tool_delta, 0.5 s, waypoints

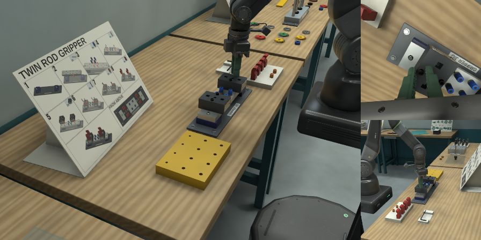R 195 520 1140, 0 100 0, 14 0 -99, 15. Base. Camera 616, 1 53 85, 100 -1 0

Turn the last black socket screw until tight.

R499500500500500426500 B500500500
